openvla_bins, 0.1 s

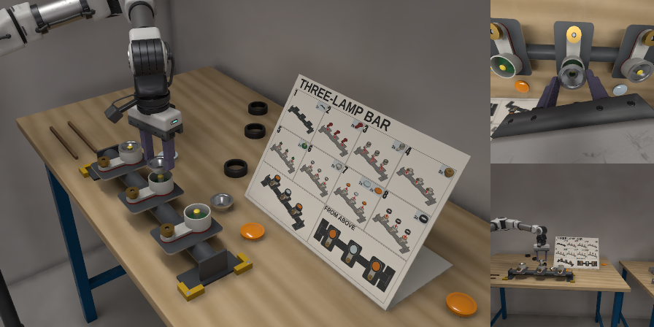R -180 -9 1085, 0 84 54, -78 -34 53, 51. Base. Camera 711, -1 -84 -54

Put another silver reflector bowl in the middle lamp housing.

128 129 128 128 128 128 94 128 128 128
